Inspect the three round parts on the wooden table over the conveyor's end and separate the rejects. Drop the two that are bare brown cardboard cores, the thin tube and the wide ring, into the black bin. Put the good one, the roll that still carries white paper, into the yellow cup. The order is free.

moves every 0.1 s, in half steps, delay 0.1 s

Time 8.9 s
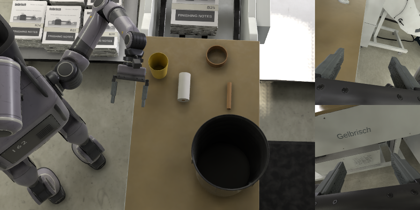C571 R331931283587548489487501401094e256967312 L455897386486537408401490512094e431914490

hold
R500494500 L500494500
R500480500e499480498 L500480500e500482500
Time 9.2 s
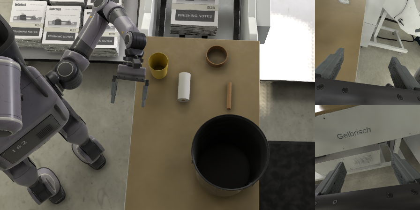C571 R331930283587548489487501401094e256967312 L455897386486537408401490512094e431914489

R500464500e500464500 L500464500e500464500
R500452500e499454498 L500452500e502454499
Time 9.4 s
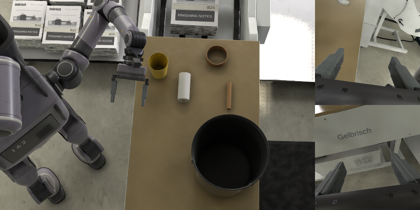C571 R332927283587548489487501401094e256963312 L455893386485537408401490512094e431910489

R500450500e498452494 L500450500e504456499
R500454500e499454498 L500454500e502456499
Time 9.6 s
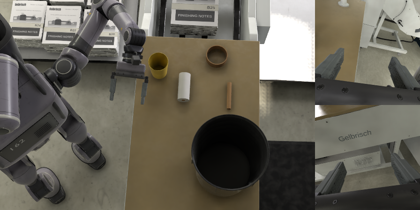C571 R331921283587548489487501401094e256958311 L455888386485537408401490512094e431906489

R500468500e503466510 L500468500e495458504
R500486500e504484511 L500486500e493476504
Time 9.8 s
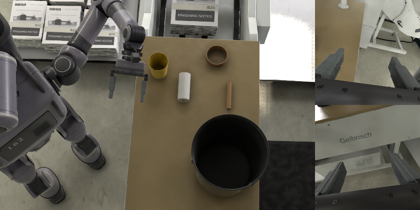C571 R331917283587548489487501401094e256954312 L455884386485537408401490512094e431901489

hold
hold
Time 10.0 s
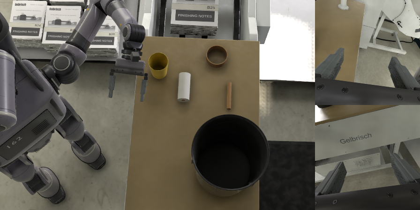C571 R331917283587548489487501401094e256953313 L455884386485537408401490512094e431900490

L500498500
hold
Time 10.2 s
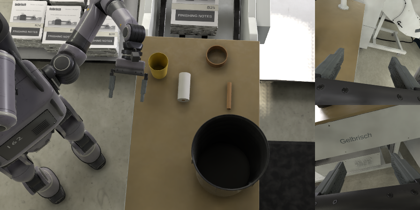C571 R332917283587548489487501401094e256953313 L455884386486537408401490512094e431900490

L503500501
L516500512502494499500
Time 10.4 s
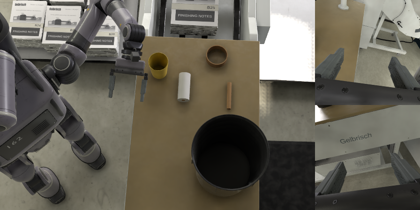C571 R332917283587548489487501401094e256953312 L455884386486537408401490512094e431900490

L533500525502486499500
L555502541503476497500
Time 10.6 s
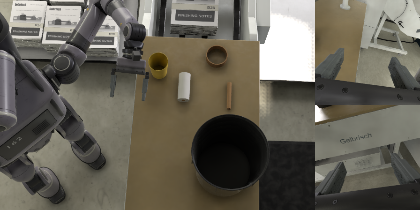C571 R332917283587548489487501401094e256953312 L458884389490538408401490507094e429900490

L571506553505470496500
L581510558508464498500
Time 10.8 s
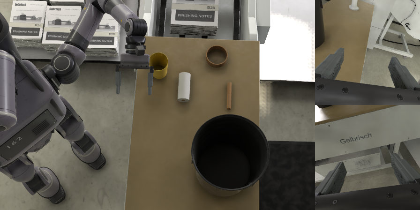C571 R331917283587548489487501401094e256953312 L465884394500539408400492496094e425899492

L582514560508462498500
L580516559506462498500
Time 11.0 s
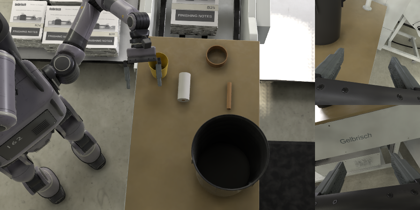C571 R332917283587548489487501401094e256953312 L474886400513542410402493483094e422898493

L580520561506462500500
L580526561508462499500
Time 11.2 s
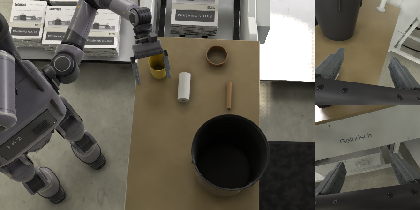C571 R331917283587548489487501401094e256953312 L482888407525544413405493469094e419897494

L578530561508462499500e482488504
L575536558506462500500
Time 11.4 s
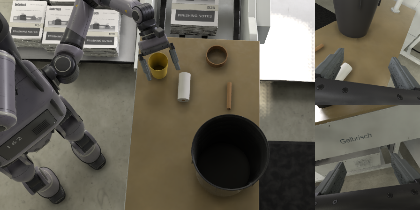C571 R332917283587548489487501401094e256953312 L490891413536546419410494457094e417895495

L573542559506462500500
L571546557508462499500
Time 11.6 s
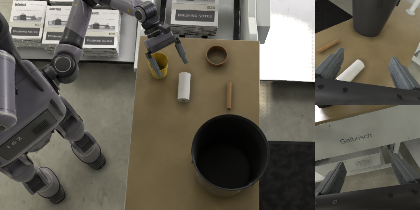C571 R332917283587548489487501401094e256953313 L498895419547548426417495444094e415894495

L569546558509464501500
L569548558507464502500
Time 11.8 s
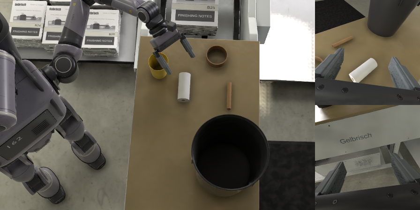C571 R331917283587548489487501401094e256953313 L506900425556550434425497434094e414891495

L569550558505462503500
L567552558507462502500
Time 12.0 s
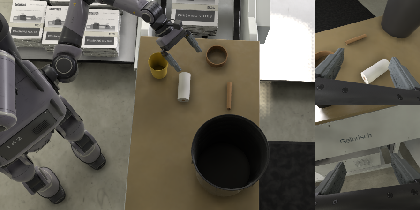C571 R332917283587548489487501401094e256953313 L513905432564552443435497424094e414888494

L566552557507462502500
L564552555506462505500e526462483
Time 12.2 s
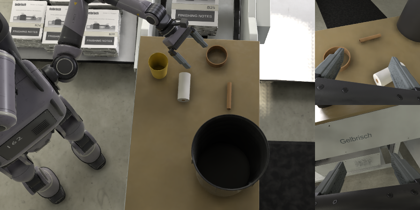C571 R331917283587548489487501401094e256953313 L520911438570554454445499416094e416884493

L561550554504464505500
L550542545503472503500
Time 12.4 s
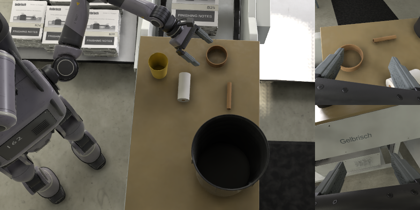C571 R332917283587548489487501401094e256953313 L526916443574556464457499410094e419880491

L538532532503482501500
L519516515503490501500
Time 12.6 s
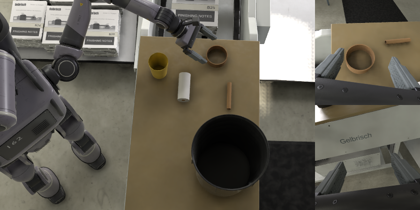C571 R332917283587548489487501401094e256953313 L531919447576557470463500407094e422879489

L506506505
hold
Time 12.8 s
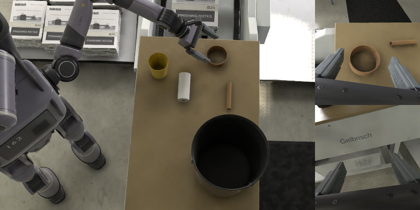C571 R332917283587548489487501401094e256953313 L531920448577557471465500406094e423878489

hold
L516512497
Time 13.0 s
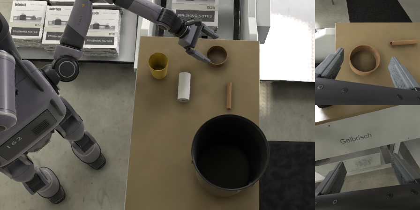C571 R331917283587548489487501401094e256953313 L531920448577557471465500406094e423878489

L532524494
L535544491
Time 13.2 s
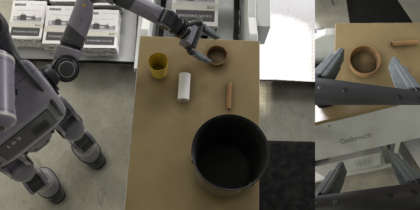C571 R331917283587548489487501401094e256953313 L534922447577557471465500406094e426879488

L529554491
L517548495
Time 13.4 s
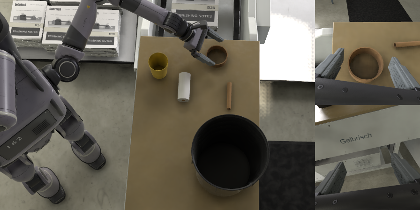C571 R332917283587548489487501401094e256953313 L538928446577557471465500406094e430880487

L510534497
L504518499
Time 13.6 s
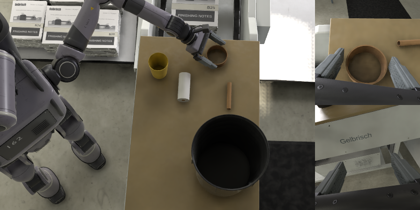C571 R332917283587548489487501401094e256953313 L539932446577557471465500406094e432881486

hold
hold
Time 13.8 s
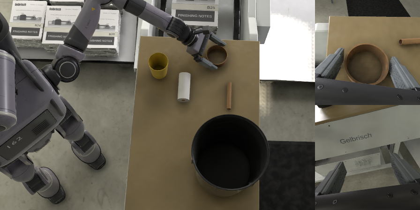C571 R332917283587548489487501401094e256953313 L539933446577557471465500406094e432881486

L500500500500500500494
hold
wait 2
